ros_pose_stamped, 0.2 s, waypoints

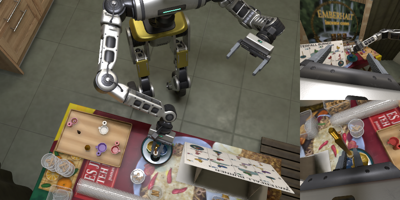R 586 -192 830, 55 -40 -73, -59 -81 1, 20. L 398 200 1128, 52 -84 -13, -85 -51 -13, 110. Camera 821 -287 2070, -36 10 -93, 26 97 0
right_pose: {position: {x: 0.5862, y: -0.1925, z: 0.8300}, orientation: {x: 0.886, y: -0.286, z: 0.346, w: 0.115}}
right_gripper: {position: 0.0203}
left_pose: {position: {x: 0.3981, y: 0.1996, z: 1.1277}, orientation: {x: 0.630, y: -0.407, z: 0.598, w: 0.282}}
left_gripper: {position: 0.1100}

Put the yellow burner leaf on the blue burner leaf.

right_pose: {position: {x: 0.5859, y: -0.1924, z: 0.8292}, orientation: {x: 0.886, y: -0.286, z: 0.345, w: 0.115}}
right_gripper: {position: 0.0000}
left_pose: {position: {x: 0.3982, y: 0.1994, z: 1.1277}, orientation: {x: 0.630, y: -0.407, z: 0.598, w: 0.282}}
